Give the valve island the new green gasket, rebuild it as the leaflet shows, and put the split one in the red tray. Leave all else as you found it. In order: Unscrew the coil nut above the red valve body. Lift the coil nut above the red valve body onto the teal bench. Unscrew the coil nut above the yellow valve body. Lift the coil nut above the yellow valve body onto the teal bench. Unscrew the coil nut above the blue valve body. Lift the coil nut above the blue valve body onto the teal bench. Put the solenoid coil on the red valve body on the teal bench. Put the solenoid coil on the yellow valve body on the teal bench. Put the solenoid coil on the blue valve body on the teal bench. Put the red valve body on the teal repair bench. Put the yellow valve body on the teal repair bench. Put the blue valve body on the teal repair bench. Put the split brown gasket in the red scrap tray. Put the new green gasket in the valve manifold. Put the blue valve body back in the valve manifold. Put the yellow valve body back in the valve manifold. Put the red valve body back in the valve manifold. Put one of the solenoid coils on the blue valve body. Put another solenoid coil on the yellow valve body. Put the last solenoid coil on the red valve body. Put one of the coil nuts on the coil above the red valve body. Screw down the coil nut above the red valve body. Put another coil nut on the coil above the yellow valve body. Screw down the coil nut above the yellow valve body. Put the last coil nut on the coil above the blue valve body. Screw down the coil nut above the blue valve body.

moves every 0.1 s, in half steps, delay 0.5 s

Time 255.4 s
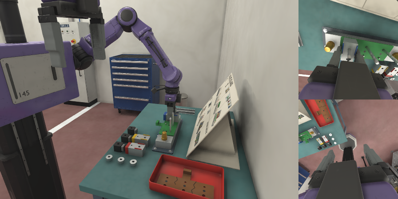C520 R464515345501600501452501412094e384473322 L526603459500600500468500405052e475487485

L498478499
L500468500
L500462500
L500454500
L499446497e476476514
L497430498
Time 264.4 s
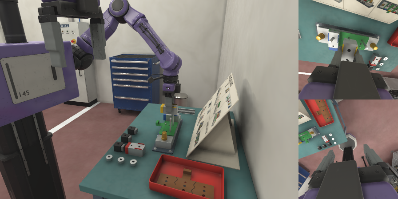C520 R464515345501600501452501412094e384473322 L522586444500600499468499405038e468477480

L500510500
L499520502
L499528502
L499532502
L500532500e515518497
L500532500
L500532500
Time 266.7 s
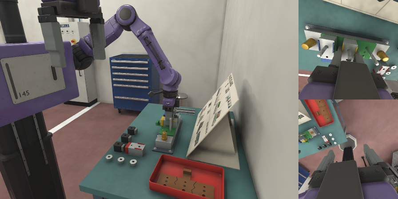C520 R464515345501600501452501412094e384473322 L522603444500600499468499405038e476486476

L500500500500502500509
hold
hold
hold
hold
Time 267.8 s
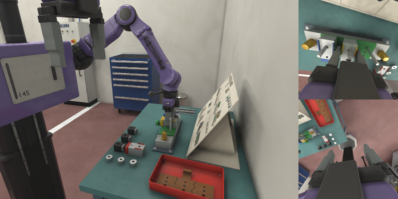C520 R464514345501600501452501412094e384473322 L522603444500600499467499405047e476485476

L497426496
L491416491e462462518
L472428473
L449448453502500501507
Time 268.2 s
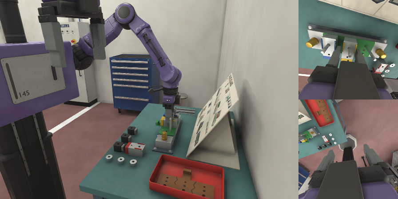C520 R464515345501600501452501412094e384473322 L522598445500600499468499405047e473482478

L431478436
L421498424
L420512423
L421516421e483484449
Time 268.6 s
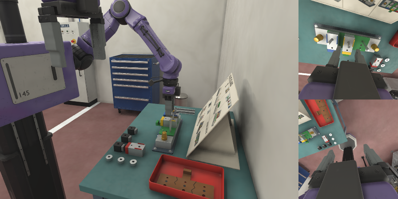C520 R464515345501600501452501412094e384473322 L521588444500600499468499405047e469478479

L421516424
L421516424
L420520425
L423526425
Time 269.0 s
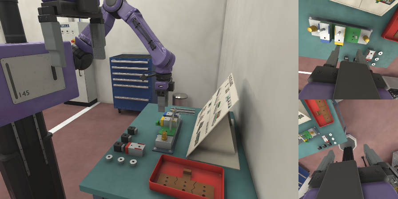C520 R464514345501600501452501412094e384473322 L511582435500600500468500405054e463472475

L431540431
L439556441
L457568458
L474576474
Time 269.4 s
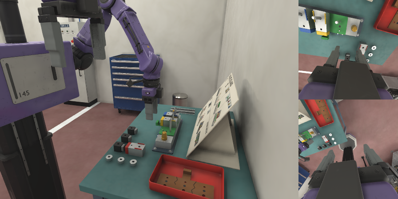C520 R464514345501600501452501412094e384473322 L497585420500600500468500405054e459469463

L487574486
L494570494
L498562499498500499500
L500554500
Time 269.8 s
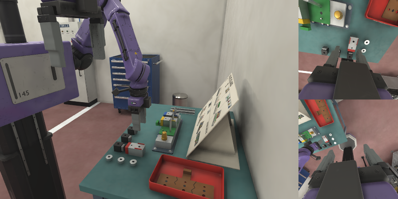C520 R464514345501600501452501412094e384473322 L486590410500600500468501405054e458470454

L499548502
L497540501
L500532500
L500522500
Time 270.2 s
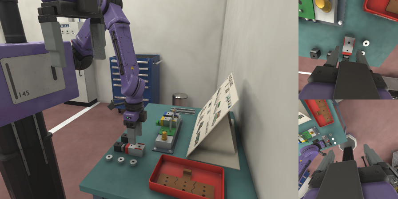C520 R464515345501600501452501412094e384473322 L483603407500600500468500405054e461476444

L500514500
hold
hold
hold
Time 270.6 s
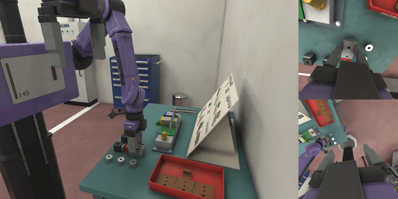C520 R464514345501600501452501412094e384473322 L483611407500600500468500405054e463481439

L500500500500500500493
hold
L500500500500500500493
hold
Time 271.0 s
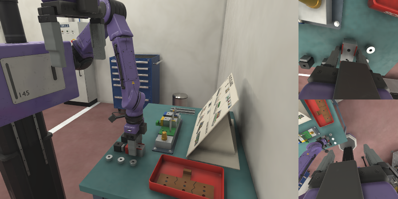C520 R464515345501600501452501412094e384473322 L483614407500600500468500405054e464483438

L500500500500500500493
hold
hold
hold
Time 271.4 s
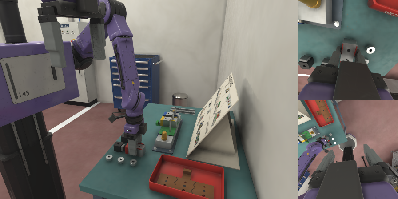C520 R464515345501600501452501412094e384473322 L483614407500600500468500405040e464484438

L500488500500500500493
L500476500500500500504e497484517
L500458500
L498444499
L498430499
L498420499
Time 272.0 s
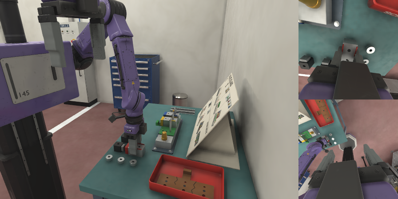C520 R464514345501600501452501412094e384473322 L483614407500600500468500405038e464484437

L502412501
L504408505
L512408511
L524410518
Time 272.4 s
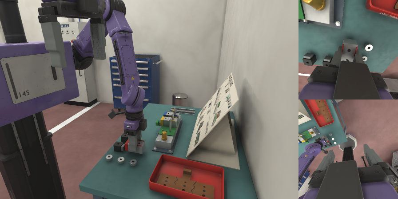C520 R464515345501600501452501412094e384473322 L483609407500600499468500405038e463480441

L541424530e491478569
L555440540
L567460549
L575474554
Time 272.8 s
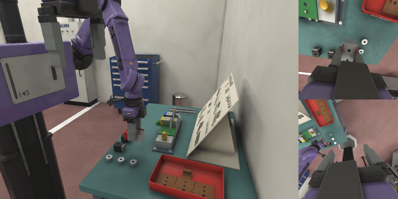C520 R464515345501600501452501412094e384473322 L483593407501600499468500405038e457470451

L578480553
L576484552
L571486549
L566490546
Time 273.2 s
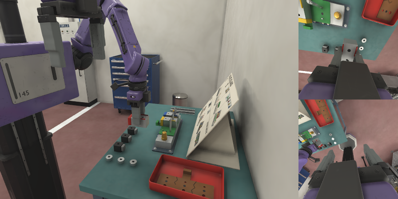C520 R464515345501600501452501412094e384473322 L490581412500600499467499405038e456467462

L559496542
L554502539
L544512532
L536520522e525522512
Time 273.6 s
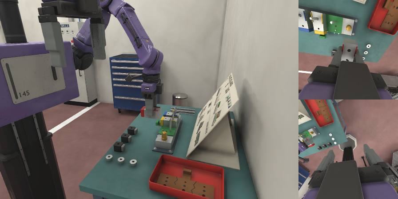C520 R464515345501600501452501412094e384473322 L501578420500600499467499405038e459468467

L523528513
L510530506
L503526502
L500518500
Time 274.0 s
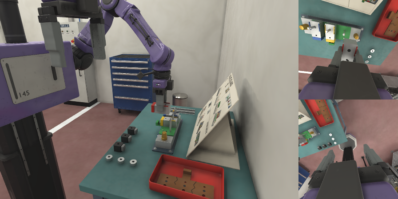C520 R464514345501600501452501412094e384473322 L512577427500600499467499405038e463471472

L498510499
hold
hold
hold
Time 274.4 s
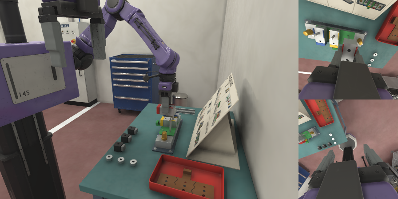C520 R464515345501600501452501412094e384473322 L516581430500600500468500405038e467474473

L502502501500498500500
L502504501
L502506501
L503506499
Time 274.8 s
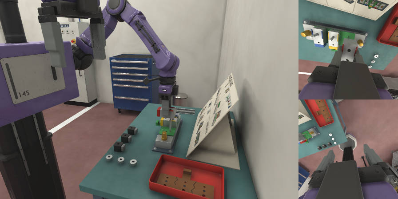C520 R464515345501600501452501412094e384473322 L516584430500600500468500405038e468475472

L501506498
L500506500
L500508500
L500508500
hold
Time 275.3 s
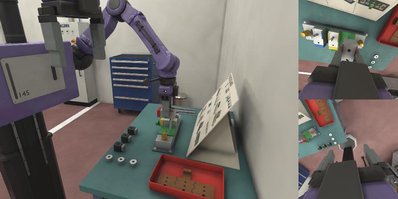C520 R464515345501600501452501412094e384473322 L517585430500600500468500405038e468476472

hold
hold
hold
L497504501
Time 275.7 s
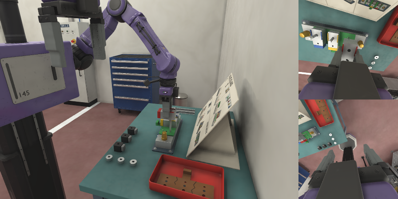C520 R464515345501600501452501412094e384473322 L517586430500600500468500405038e469476471

L497512501
L496520503
L499526502
L499532502
L498534499
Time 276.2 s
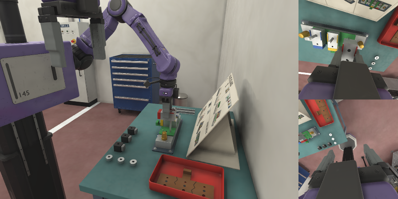C520 R464515345501600501452501412094e384473322 L517587430500600500468500405038e469477471

L500534500
L500534500
L500532500
L500530500
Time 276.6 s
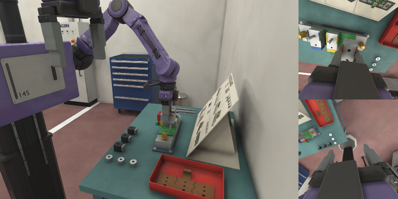C520 R464515345501600501452501412094e384473322 L517590430500600500468500405038e470478470

L501526498
L500522500
L500516500
L499514502
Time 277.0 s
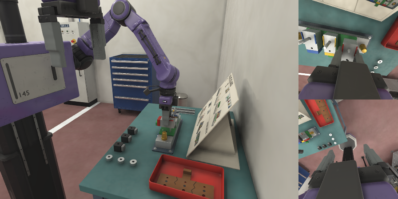C520 R464515345501600501452501412094e384473322 L517596430500600500468500405038e472481468

L500512500
L500512500
L500510500
L499508502
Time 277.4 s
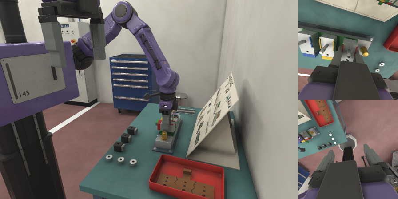C520 R464515345501600501452501412094e384473322 L517601430500600500468500405038e474483466

L499506502
hold
hold
L499504502
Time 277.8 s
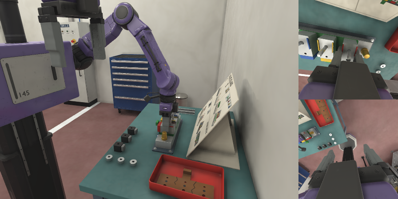C520 R464515345501600501452501412094e384473322 L517603430500600500468500405038e475485466

L500504500500500500514
L500502500500500500509
hold
hold
hold
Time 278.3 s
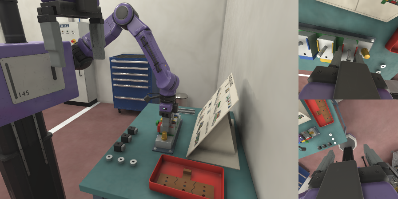C520 R464514345501600501452501412094e384473322 L517603430500600499468500405038e476485466

hold
hold
hold
L500490500
L499478502
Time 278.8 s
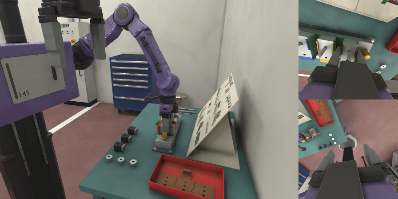C520 R464515345501600501452501412094e384473322 L517604430500600499468500405047e476485465

L499466502
L497460501
L498452499e482478520
L498442499
L496428500
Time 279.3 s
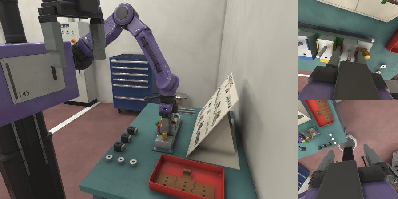C520 R464515345501600501452501412094e384473322 L517603430500600499468500405047e475485465

L487420502
L463430513
L433454525
L411484535
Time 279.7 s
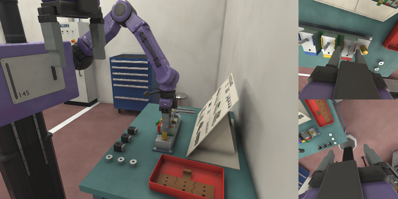C520 R464515345501600501452501412094e384473322 L517597430500600499468500405047e473481467

L402508539e453464526
L398520543
L396524542
L394528542
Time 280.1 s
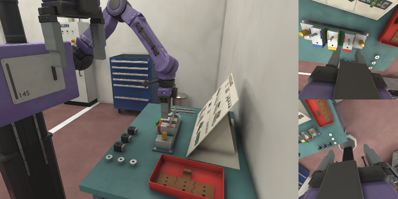C520 R464515345501600501452501412094e384473322 L515585430501600499468499405047e467475472

L397532541
L407542535
L424554529
L445564520
